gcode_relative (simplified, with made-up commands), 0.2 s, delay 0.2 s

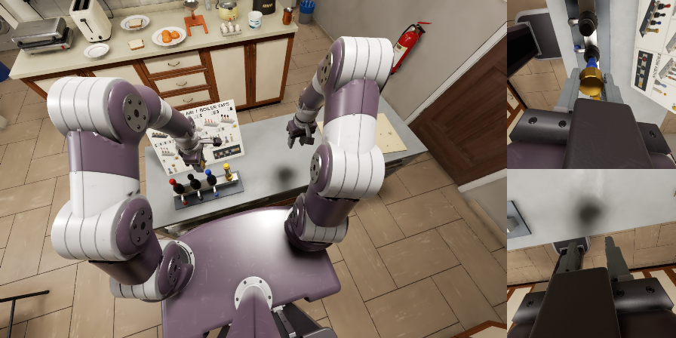R 393 -309 1077, 0 1 -100, 1 -100 -1, 40. L 400 85 1071, 0 1 -100, 96 -28 0, 34. Base. Camera 4 -19 1713, 45 -12 -89, -27 -96 0

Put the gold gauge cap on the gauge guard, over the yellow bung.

T2 G91 G1 X0.6 Y-16.3 Z0.2 A0.4 B0.1 C7.2 S29.2
